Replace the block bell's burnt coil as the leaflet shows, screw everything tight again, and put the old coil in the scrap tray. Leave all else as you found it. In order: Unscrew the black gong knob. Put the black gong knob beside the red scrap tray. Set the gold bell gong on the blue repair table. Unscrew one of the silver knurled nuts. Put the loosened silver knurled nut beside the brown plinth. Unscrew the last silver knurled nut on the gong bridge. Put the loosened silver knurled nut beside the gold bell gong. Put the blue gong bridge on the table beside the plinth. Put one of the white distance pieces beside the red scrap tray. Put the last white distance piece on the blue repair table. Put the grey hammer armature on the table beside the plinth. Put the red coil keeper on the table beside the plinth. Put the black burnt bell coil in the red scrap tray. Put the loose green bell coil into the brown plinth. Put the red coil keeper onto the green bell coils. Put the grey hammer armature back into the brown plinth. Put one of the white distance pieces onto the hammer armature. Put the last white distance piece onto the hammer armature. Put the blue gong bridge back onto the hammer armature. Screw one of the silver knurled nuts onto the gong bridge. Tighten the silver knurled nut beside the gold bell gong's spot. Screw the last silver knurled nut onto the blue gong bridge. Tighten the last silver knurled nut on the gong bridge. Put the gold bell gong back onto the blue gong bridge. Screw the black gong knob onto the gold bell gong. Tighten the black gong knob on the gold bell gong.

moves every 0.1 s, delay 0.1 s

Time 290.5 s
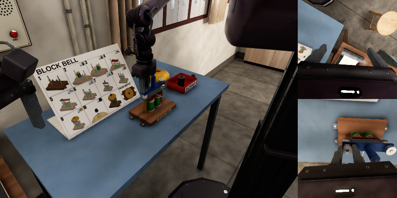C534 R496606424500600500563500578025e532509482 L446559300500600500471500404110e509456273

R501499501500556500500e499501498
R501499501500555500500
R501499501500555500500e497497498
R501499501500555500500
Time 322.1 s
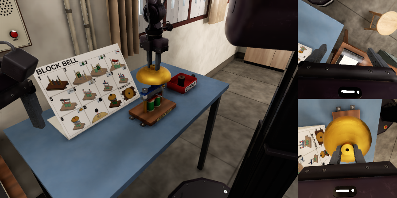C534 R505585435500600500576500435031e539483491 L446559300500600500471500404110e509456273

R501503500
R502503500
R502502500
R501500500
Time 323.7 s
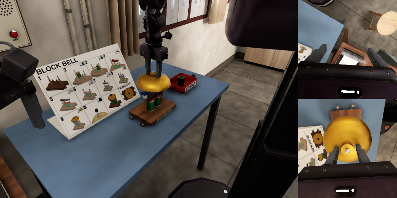C534 R505593434500600500576500435046e537488490 L446559300500600500471500404110e509456273

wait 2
R501487501
R500476501500499500497
R503474503500494500507e506483503
R508478508500488500500
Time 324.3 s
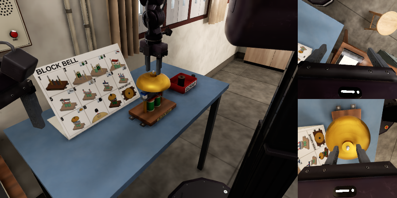C534 R505588435500600500576500435046e539485491 L446559300500600500471500404110e509456273

R515488519500482500500
R522500529499479500500
R528509536499478500500
R531513539500477500500
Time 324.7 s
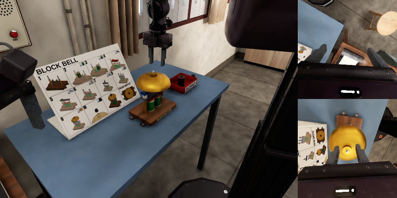C534 R510583442500600500590500456043e548481497 L446559300500600500471500404110e509457273

R532514540500476500500e549516519
R532514539500476500500e556520517
R532514539501477500500e555517511
R532514539501477500500e555514506
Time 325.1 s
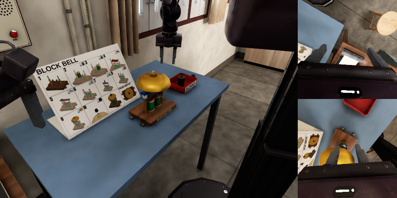C534 R524589459500600499600500490043e572487506 L446559300500600500471500404110e509457273

R532513540500476500500
R531513541500476500500
R530513540501476500500
R530514540501476500500
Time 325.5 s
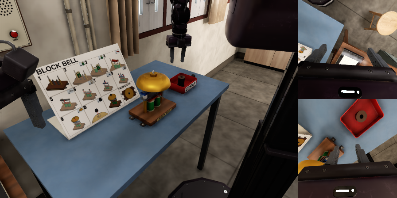C534 R537595477500600499597500526043e597493506 L446559300500600500471500404110e509457273

R530514539500476500500e534500491
R531514539500476500500e528498491
R530514538500476501500
R530515538500476501500
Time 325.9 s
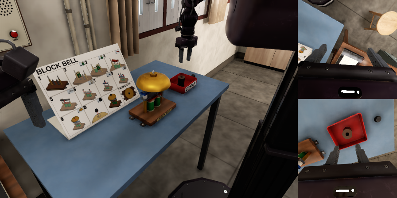C534 R550602495500600499581500558043e613493502 L446559300500600500471500404110e509456274

R528516538501475501500
R528520538501474500500
R526527534500473500500
R522534529500472500500
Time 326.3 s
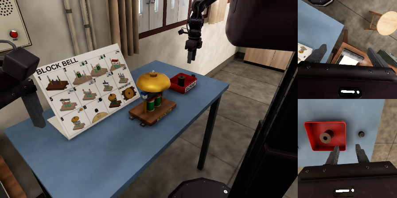C534 R563610512500600500554500584043e618492499 L446559300500600500471500404110e509457274

R518539521501472500500
R512542513501474500500
R507535505500482501500
R502524500500491501500
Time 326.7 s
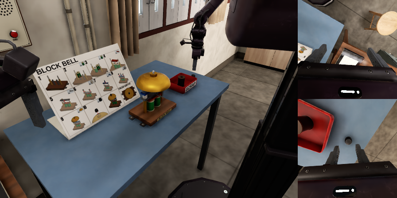C534 R570627522501600500516500599043e607494504 L446559301500600500471500404110e509456274

R501511499
R501502499
hold
hold
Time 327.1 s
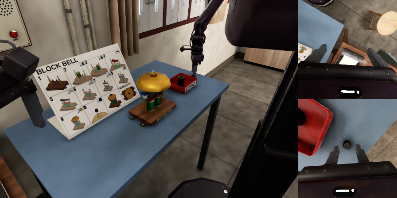C534 R571634522500600499507501600043e601497505 L446559301500600500471500404110e509456274

hold
hold
R499500499
R499499498
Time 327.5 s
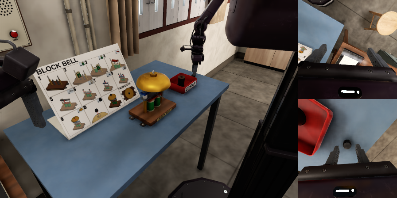C534 R571633522500600500508500600043e601496505 L446559300500600500471500404110e509457274

hold
R501499499
hold
hold
R501508499
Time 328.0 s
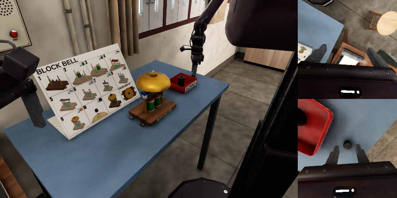C534 R571633522500600500508500600043e601497505 L446559300500600500471500404110e509456274

R501515498
R501514499
R501510500e492508500
R501505499e497507500
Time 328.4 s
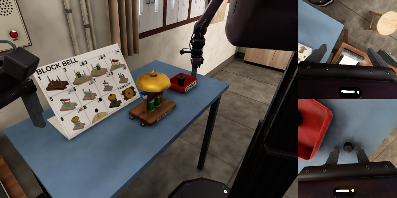C534 R571638522500600500508500600043e596499506 L446559300500600500471500404110e509457274

hold
hold
R501499500500500500473
hold
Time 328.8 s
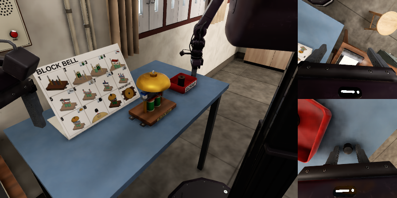C534 R571640522500600500508500600043e596501506 L446559300500600500471500404110e509457274

R500499499
hold
hold
hold
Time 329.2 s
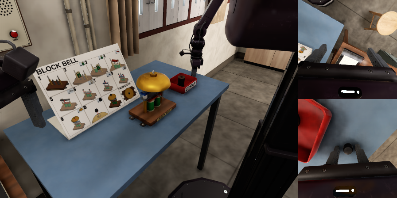C534 R571640522500600499508501600035e596501506 L446559301500600500471500404110e509457274

hold
hold
R501498500
R501493500500500500490
R500488499
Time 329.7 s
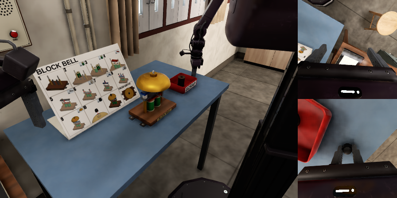C534 R571640522500600499508501600024e596500506 L446559300500600500471500404110e509457274

R500486499
R501488499
R501493499
hold
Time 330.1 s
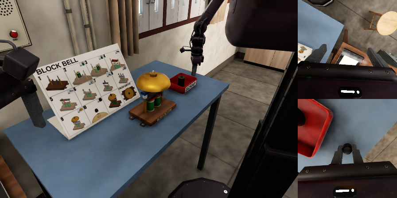C534 R571635522500600499508501600024e600497505 L446559300500600500471500404110e509457274

R500499500
hold
hold
hold
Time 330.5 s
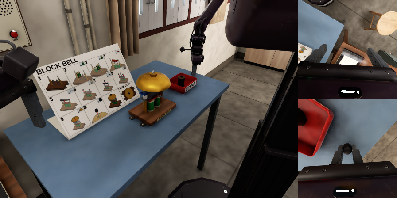C534 R571634522500600499508501600024e601497505 L446559301500600500471500404110e509457274

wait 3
R502500499
hold
R501499499
hold
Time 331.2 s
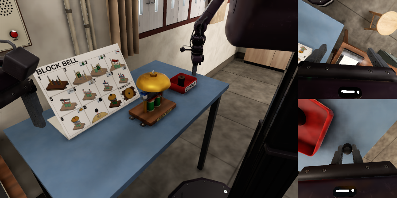C534 R571634522500600499508501600024e601497505 L446559300500600500471500404110e509457274

hold
R497485494501491500500
R492472487501482500500
R483470474500477500500
R474473463499474500500
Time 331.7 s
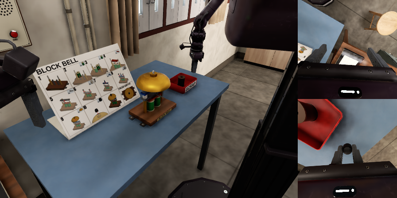C534 R568627518500600501490499600024e606494504 L446559301500600500471500404110e509457274

R470475460500473500500
R470475460500473500500
R471476461500473500500
R472478460500473500500
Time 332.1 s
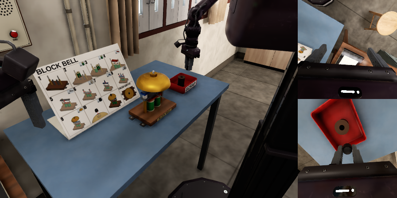C534 R555615501500600500451500587024e609493503 L446559300500600500471500404110e509457274

R472478459499474500500
R472477460499474499500
R471476460500473500500
R470476460500473500500
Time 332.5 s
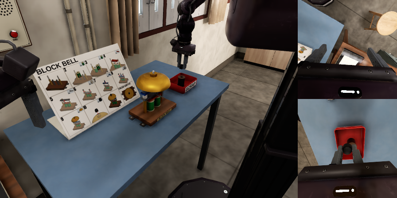C534 R542605483500600500420500560024e602494505 L446559300500600500471500404110e509457274

R471476460500474500500
R472477461500474500500
R471477461500474500500
R470477461500474499500e445501496
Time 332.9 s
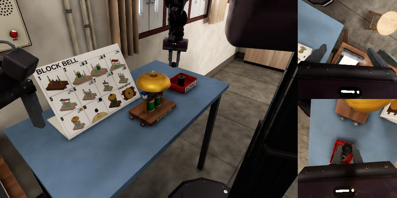C534 R529595466500600500403500523024e586497507 L446559300500600500471500404110e509457274

R469476460500473500500e442492492
R470476459500473500500e441482488
R472476459500474500500e441473481 Le498500502
R473476461500474500500e445467475
